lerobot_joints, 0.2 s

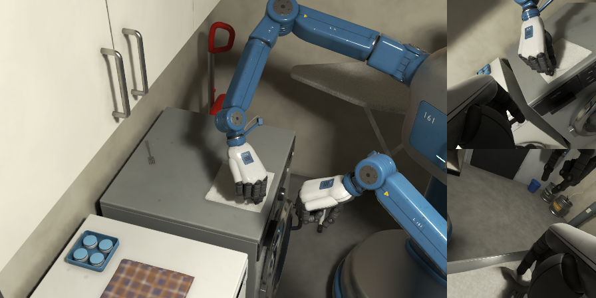R joints -66 132 43 98 145 -44 -77, 680 -249 873, -1 -1 -100, -1 100 -1, 17, tips 22 39 177, 22 94 179, 9 62 105, -14 57 94, -30 56 84. L joints 68 38 -63 123 62 -78 32, 628 19 988, 1 -1 -100, -71 71 -1, 26, tips 21 -34 176, 22 -100 178, 9 -62 106, -14 -57 94, -31 -56 85. Torso joints 322. Camera 1300 740 2044, -35 -68 -64, -89 46 0
{"right_j1.pos": -66.2, "right_j2.pos": 132.1, "right_j3.pos": 43.1, "right_j4.pos": 97.7, "right_j5.pos": 145.5, "right_j6.pos": -43.8, "right_j7.pos": -77.4, "right_grip.pos": 13, "right_thumb_x.pos": 21.7, "right_thumb_y.pos": 39.1, "right_thumb_z.pos": 176.6, "right_index_x.pos": 21.7, "right_index_y.pos": 93.7, "right_index_z.pos": 178.6, "right_middle_x.pos": 9.2, "right_middle_y.pos": 61.5, "right_middle_z.pos": 104.9, "right_ring_x.pos": -13.6, "right_ring_y.pos": 57.0, "right_ring_z.pos": 93.7, "right_little_x.pos": -29.8, "right_little_y.pos": 55.7, "right_little_z.pos": 84.3, "left_j1.pos": 68.0, "left_j2.pos": 38.1, "left_j3.pos": -62.6, "left_j4.pos": 122.6, "left_j5.pos": 61.6, "left_j6.pos": -78.4, "left_j7.pos": 32.2, "left_grip.pos": 19, "left_thumb_x.pos": 21.2, "left_thumb_y.pos": -33.7, "left_thumb_z.pos": 176.3, "left_index_x.pos": 21.6, "left_index_y.pos": -99.8, "left_index_z.pos": 178.0, "left_middle_x.pos": 8.9, "left_middle_y.pos": -62.1, "left_middle_z.pos": 105.7, "left_ring_x.pos": -14.0, "left_ring_y.pos": -57.1, "left_ring_z.pos": 93.9, "left_little_x.pos": -30.6, "left_little_y.pos": -55.5, "left_little_z.pos": 84.7, "t1.pos": 322.2}

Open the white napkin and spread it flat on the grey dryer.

{"right_j1.pos": -66.2, "right_j2.pos": 132.1, "right_j3.pos": 43.1, "right_j4.pos": 97.7, "right_j5.pos": 145.5, "right_j6.pos": -43.7, "right_j7.pos": -77.4, "right_grip.pos": 7, "right_thumb_x.pos": 21.6, "right_thumb_y.pos": 42.9, "right_thumb_z.pos": 176.6, "right_index_x.pos": 21.7, "right_index_y.pos": 86.7, "right_index_z.pos": 178.6, "right_middle_x.pos": 9.0, "right_middle_y.pos": 61.7, "right_middle_z.pos": 105.0, "right_ring_x.pos": -13.7, "right_ring_y.pos": 56.9, "right_ring_z.pos": 93.7, "right_little_x.pos": -30.2, "right_little_y.pos": 55.7, "right_little_z.pos": 84.2, "left_j1.pos": 68.0, "left_j2.pos": 38.1, "left_j3.pos": -62.6, "left_j4.pos": 122.6, "left_j5.pos": 61.6, "left_j6.pos": -78.4, "left_j7.pos": 32.2, "left_grip.pos": 19, "left_thumb_x.pos": 21.1, "left_thumb_y.pos": -33.6, "left_thumb_z.pos": 176.3, "left_index_x.pos": 21.4, "left_index_y.pos": -99.7, "left_index_z.pos": 178.3, "left_middle_x.pos": 8.9, "left_middle_y.pos": -62.1, "left_middle_z.pos": 105.8, "left_ring_x.pos": -14.3, "left_ring_y.pos": -57.1, "left_ring_z.pos": 93.8, "left_little_x.pos": -30.4, "left_little_y.pos": -54.9, "left_little_z.pos": 84.3, "t1.pos": 322.2}
